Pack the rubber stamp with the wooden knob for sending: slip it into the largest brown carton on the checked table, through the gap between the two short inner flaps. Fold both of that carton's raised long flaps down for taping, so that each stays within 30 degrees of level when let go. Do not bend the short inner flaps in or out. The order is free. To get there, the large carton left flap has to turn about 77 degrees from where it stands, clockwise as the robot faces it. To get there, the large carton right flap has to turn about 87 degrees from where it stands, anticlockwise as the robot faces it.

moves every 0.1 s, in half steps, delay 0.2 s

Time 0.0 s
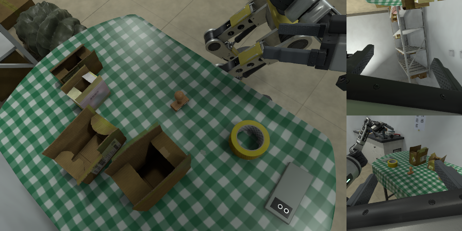C567 R499591469511507401404477487110e515651549 L546596328413529540451462422110e623638338

hold
L496504501497502500500
L490510503493506498494
L483518504485512494500
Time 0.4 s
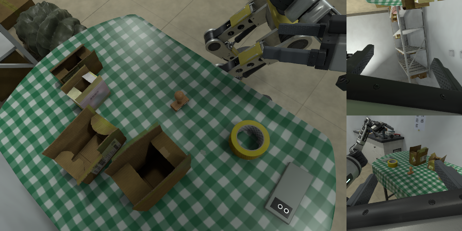C567 R499591469511507401404477487110e515651549 L546596328413529540451462422110e623638338

L474526506478516492494
L468534508475520492500
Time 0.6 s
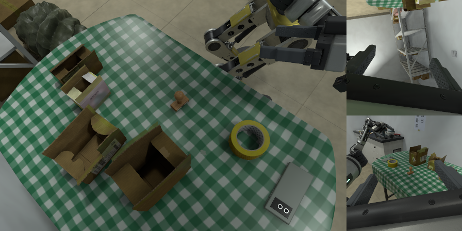C567 R499591469511507401404476487110e515651549 L545597329415532542448460425104e623638337

L465536508474522490495
L465536508473522489500
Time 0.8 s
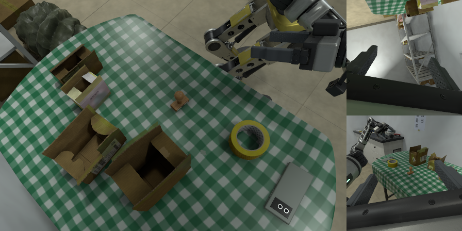C567 R499591469511507401404476487110e515651549 L542600329419538545442455432098e620636335

L465536508471522490496
L467536507472522492500
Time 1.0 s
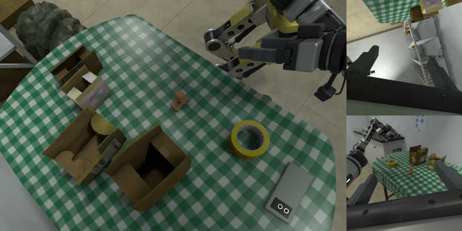C567 R499591469511507401404476487110e515651549 L538604330425546547434451442093e618635333

L465536505474522490494
L465538505473522489500
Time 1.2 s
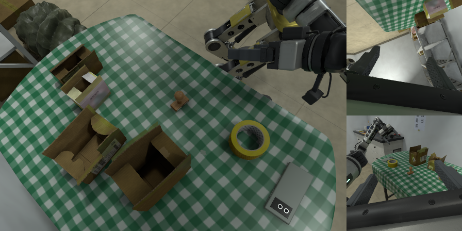C567 R499591469511507401404476487110e515651549 L534608331431554548428448454089e614633331

L465536505471520490496
L465536505471520490500
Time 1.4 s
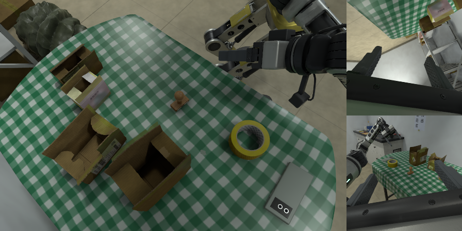C567 R499591469511507401404476487110e515651549 L530613331437561548422447465083e611631329

L465536505471522490495
L465536505474522490500
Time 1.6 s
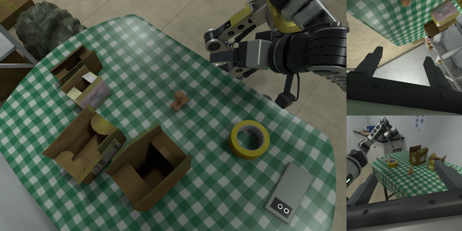C567 R499591469511507401404476487110e515651549 L526616332443569545418447478079e607629327

L467534504474522490495
L466534502471522490500
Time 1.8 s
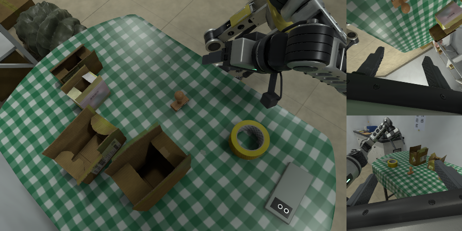C567 R499591469511507401404476487110e515651549 L522621332450576542415449490074e603627325

L466534502471522490495
L466534502472522492500
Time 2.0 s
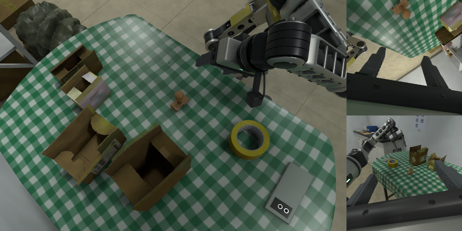C567 R499591469511507401404476487110e515651549 L519624333457582538412452503069e599625324

L466534502472522492495
L464536501471522490500
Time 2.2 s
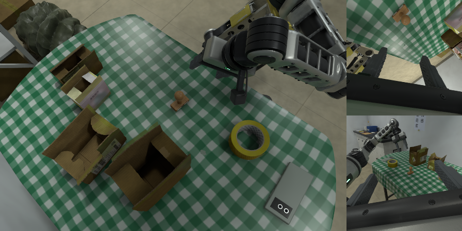C567 R499591469511507401404476487110e515651549 L515628333463587533411457515064e594623323

L464536501471522490496
L464548504475520492500
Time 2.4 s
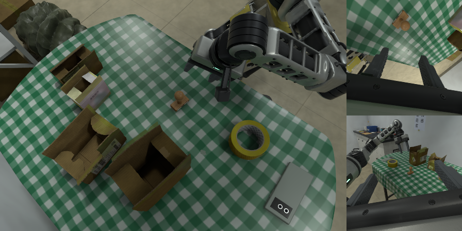C567 R499591469511507401404476487110e515651549 L511632333469591526412462527059e589622322

L464566506479516494500
L469570507485510494500
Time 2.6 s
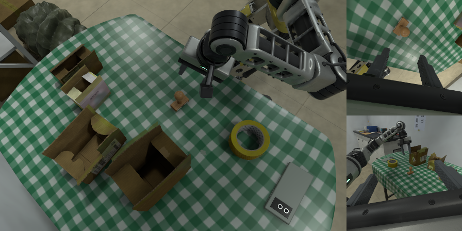C567 R499591469511507401404476487110e515651549 L507636333474595519413469538055e584621321

L479560507493506498500
L491538505
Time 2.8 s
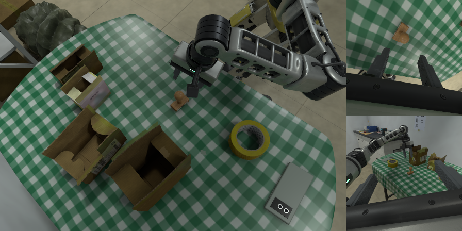C567 R499591469511507401404476487110e515651549 L503644334478597513415474545055e581621321

L498514501
hold
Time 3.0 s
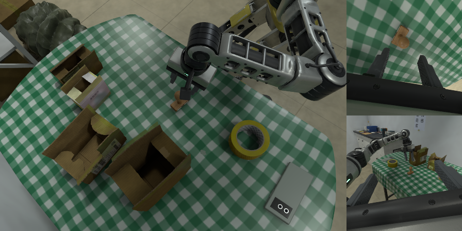C567 R499591469511507401404476487110e515651549 L501650334479597512415476547055e580622321

hold
hold
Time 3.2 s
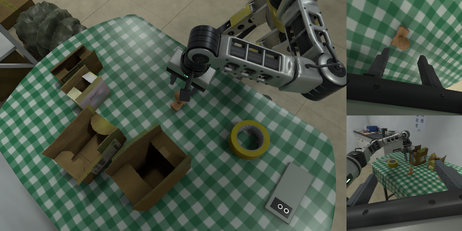C567 R499591469511507401404476487110e515651549 L501651335479597512415476547055e581622321

L500502500
L496514501
L493530504
L491548505
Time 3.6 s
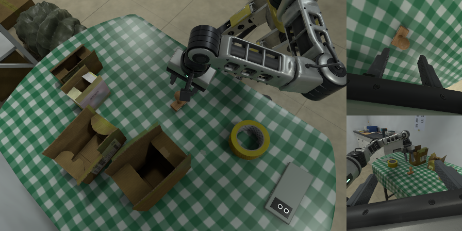C567 R499591469511507401404476487110e515651549 L501651335478597512415475547055e581622321

L488556505
L488554505
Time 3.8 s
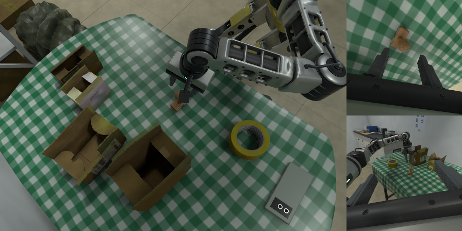C567 R499591469511507401404476487110e515651549 L500654335479597512415475547055e581622321

L489544506
L494530505
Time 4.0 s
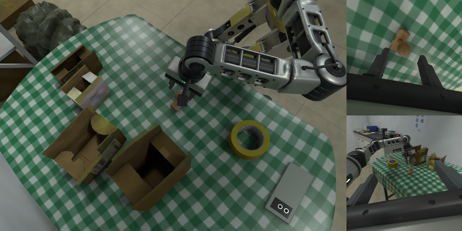C567 R499591469511507401404476487110e515651549 L499660335479597512415476547055e581622321

L497518503
hold
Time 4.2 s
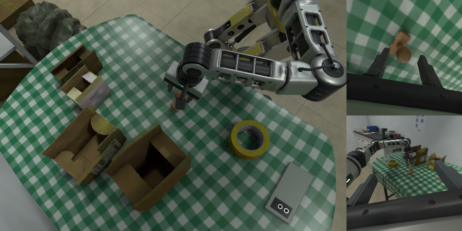C567 R499591469511507401404476487110e515651549 L498665336479597512415476547055e581623321

hold
L500500500500500500460
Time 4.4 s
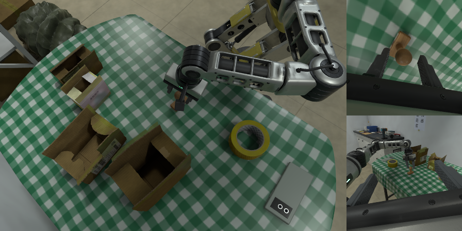C567 R499591469511507401404476487110e515651549 L498667336479597512415475547055e580623321

L500500500500500500460
L499500498500500500460
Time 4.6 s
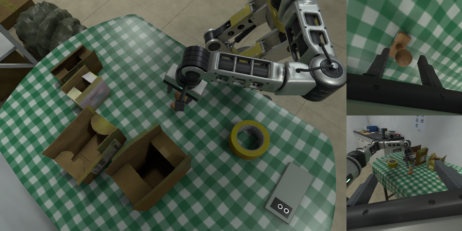C567 R499591469511507401404476487110e515651549 L498668336479597512415475547055e580623321

L500500500500500500490
L500500500500500500490
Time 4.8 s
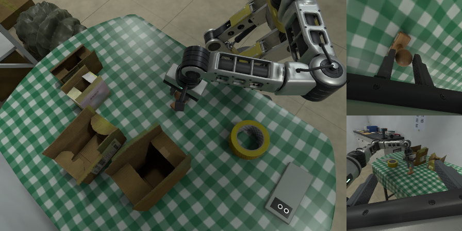C567 R499591469511507401404476487110e515651549 L498668336479597512415475547030e580623321

L500500500500500500490
hold
hold
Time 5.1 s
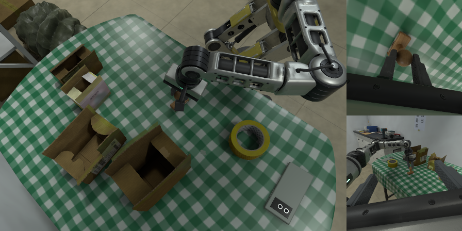C567 R499591469511507401404476487110e515651549 L497668336479597512415475547029e580623321

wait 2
L500480500
L500458500500498500500
L499432496498492501500
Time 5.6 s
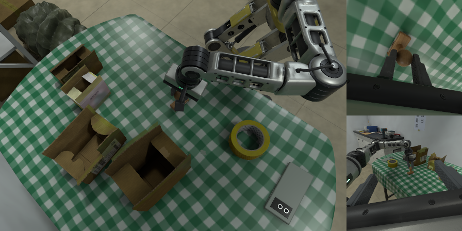C567 R499591469511507401404476487110e515651549 L497668336479597512415475547029e580623321

L496410493498486501500
L497396490500478503500
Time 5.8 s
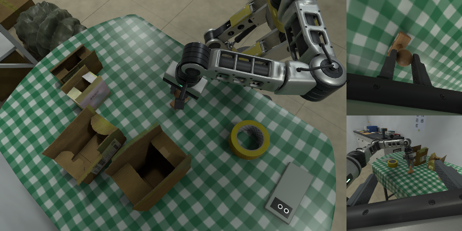C567 R499591469511507401404476487110e515651549 L498663336478597512415475546029e580623321

L496392485501470504500
L495392481499466506500e463484505
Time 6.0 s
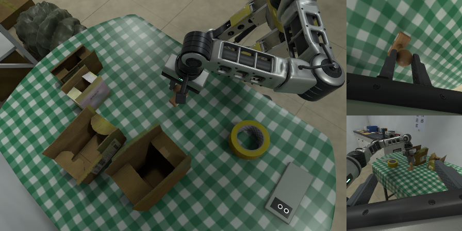C567 R499591469511507401404476487110e515651549 L497654335477597510413475542029e578622321

L495394478499464506500e459476507
L494406471499462506500e464476506
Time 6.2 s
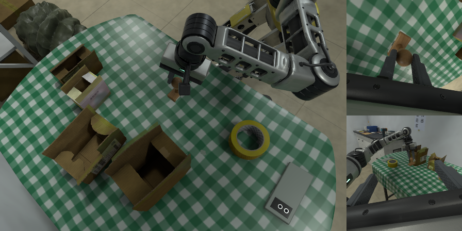C567 R499591469511507401404476487110e515651549 L497642334475596508409473532029e575621321

L492424462498462504500e465476508
L490446454498462504500
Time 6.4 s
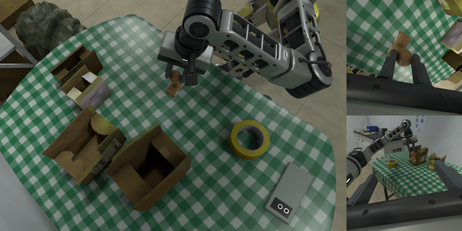C567 R499591469511507401404476487110e515651549 L496630331472596504406472520029e570619322

L490462446498462507500
L488480438498462507500
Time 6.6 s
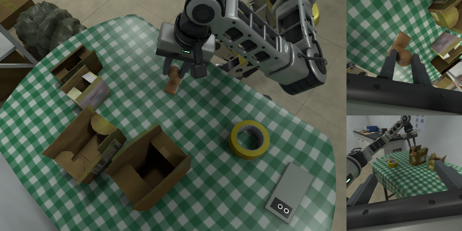C567 R499591469511507401404476487110e515651549 L496621327470595500405470506029e567616322

L487490433498462507500
L488496432499462506500
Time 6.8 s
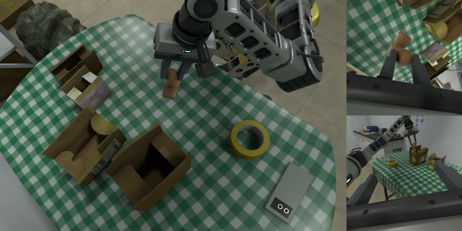C567 R499591469511507401404476487110e515651549 L495617321468595495406468492029e564615323

L490496431499462506500
L488496432498462507500
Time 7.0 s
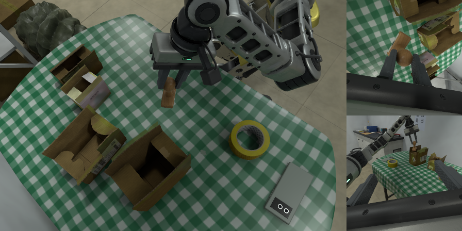C567 R499591469511507401404476487110e515651549 L494616314467594490408466479029e563614323

L488496432498462507500
L486498429497462505500
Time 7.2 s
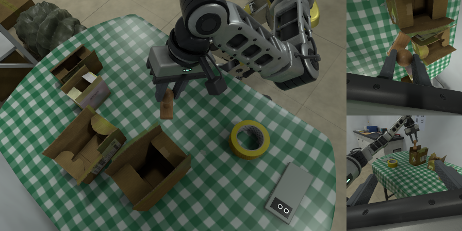C567 R499591469511507401404476487110e515651549 L493615307467593485413464465029e562613323

L479502424497464505500
L463510427498474504500
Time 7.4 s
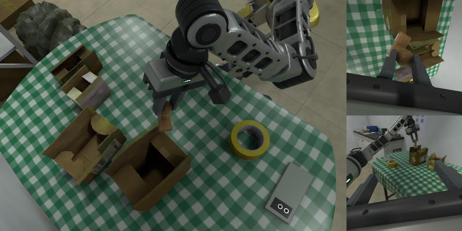C567 R499591469511507401404476487110e515651549 L492615299468593480420462453029e561613324

L453516433500484503500
L456516453498492501500
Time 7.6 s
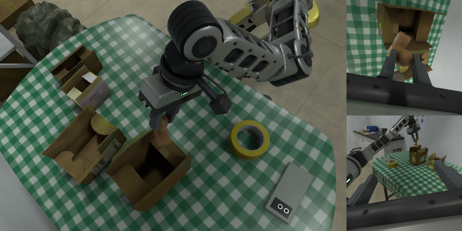C567 R499591469511507401404476487110e515651549 L490615291469592475428460443029e557611325

L469512471
L484504487
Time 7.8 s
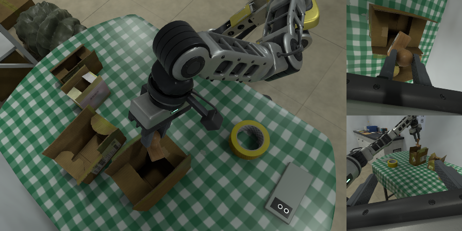C567 R499591469511507401404476487110e515651549 L485617283470592474432460438029e551608328

hold
L500500500
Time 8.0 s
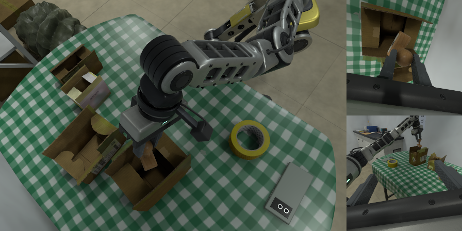C567 R499591469511507401404476487110e515651549 L481618280471592473433460437029e547607330

hold
hold
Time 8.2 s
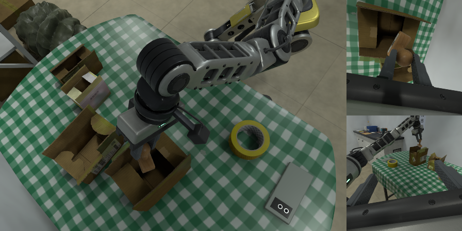C567 R499591469511507401404476487110e515651549 L481618279470591472433460438029e547606330

hold
L499516498503500497500
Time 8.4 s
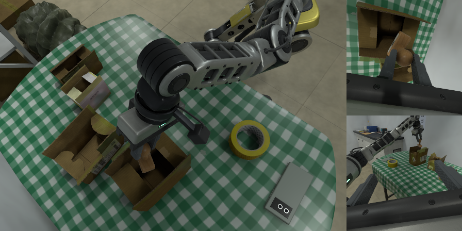C567 R499591469511507401404476487110e515651549 L481618279470591472433459438029e547606330

L497538497506500492500
L497560497510500487500
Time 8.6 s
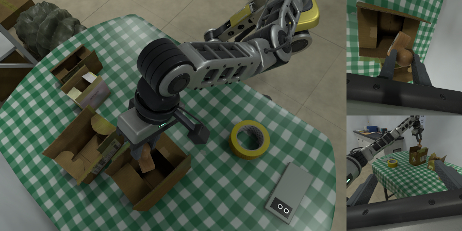C567 R499591469511507401404476487110e515651549 L481619279470592473433460438029e547606330

L496572498511500485500
L496576498511500488500
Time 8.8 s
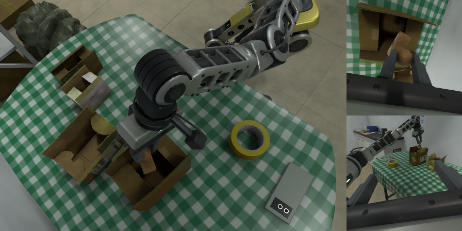C567 R499591469511507401404476487110e515651549 L480624279474593476431464437029e546607331

L497572497510500490500
L499562498
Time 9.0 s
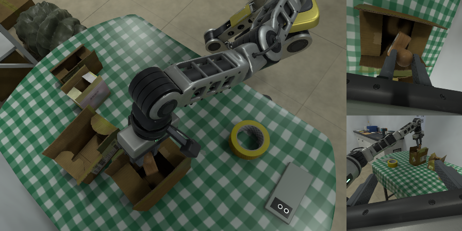C567 R499591469511507401404476487110e515651549 L480632279479596480430471435029e543608332

L500554500
L502548499
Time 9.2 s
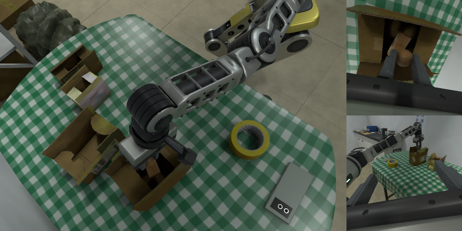C567 R499591469511507401404476487110e515651549 L480640278482597483429476434029e541610333

L499542498
L496536498
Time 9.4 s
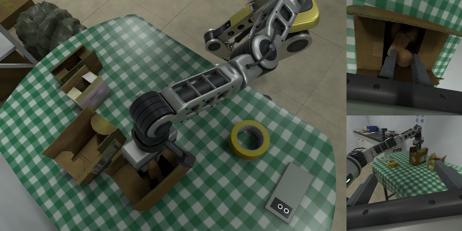C567 R499591469511507401404476487110e515651549 L480646278482597483429476434029e543614331

L496534495
L496532495
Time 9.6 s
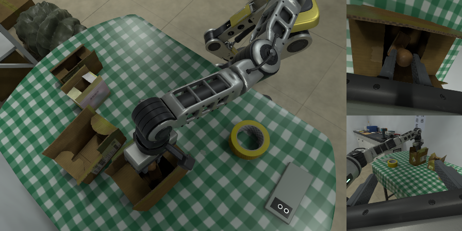C567 R499591469511507401404476487110e515651549 L480650278482597483429476434029e544617330

L493530495
L493530495
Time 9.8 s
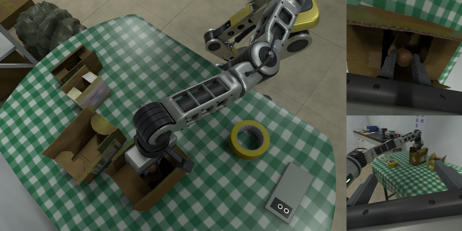C567 R499591469511507401404476487110e515651549 L479654278482597483429476434029e544619329

L493530495
L496526495
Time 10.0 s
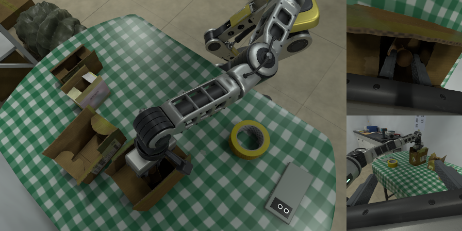C567 R499591469511507401404476487110e515651549 L478657277482597483429476434029e544620330

L496518498
L499508498
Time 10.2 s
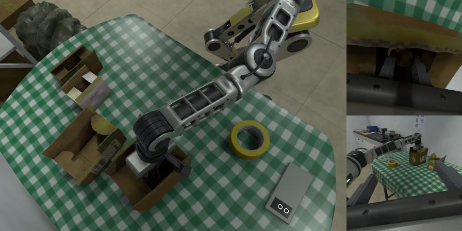C567 R499591469511507401404476487110e515651549 L478661276482597483429476434029e543621330

hold
hold
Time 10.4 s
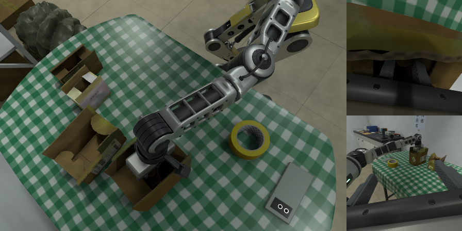C567 R499591469511507401404476487110e515651549 L477662276482597483429476434029e543622330

L500500500
L500500500500500500514
L500500500500500500505
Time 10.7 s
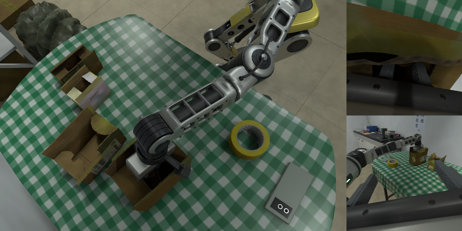C567 R499591469511507401404476487110e515651549 L477662276482597483429475434029e542622330

hold
hold
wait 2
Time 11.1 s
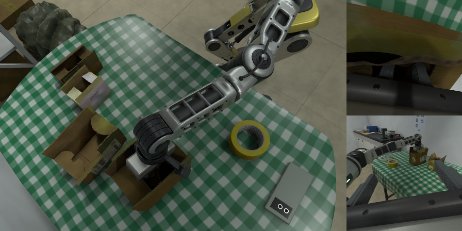C567 R499591469511507401404476487110e515651549 L477662276482597483429476434029e542622330

L500498500500500500488
L503484503
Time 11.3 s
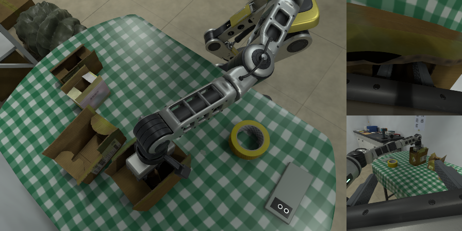C567 R499591469511507401404476487110e515651549 L477662276482597483429475434034e542622330

L507466505500500500494
L512446508
